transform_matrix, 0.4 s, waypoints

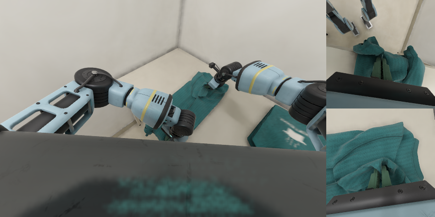R 677 -259 836, 39 16 -91, 75 -63 21, 8. L 303 -9 824, -1 24 -97, 66 73 17, 3. Base. Camera 142 5 1372, 53 4 -85, 7 -100 0
right matrix: 0.536 0.747 0.394 0.677 0.760 -0.630 0.159 -0.259 0.366 0.214 -0.905 0.836; gripper: 0.008
left matrix: -0.752 0.659 -0.014 0.303 0.637 0.732 0.242 -0.009 0.170 0.173 -0.970 0.824; gripper: 0.003
base: 0.000 0.000 0.000

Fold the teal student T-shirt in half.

right matrix: 0.536 0.746 0.395 0.677 0.760 -0.630 0.158 -0.259 0.367 0.215 -0.905 0.836; gripper: 0.033
left matrix: -0.750 0.661 -0.023 0.303 0.637 0.732 0.242 -0.009 0.176 0.167 -0.970 0.824; gripper: 0.028
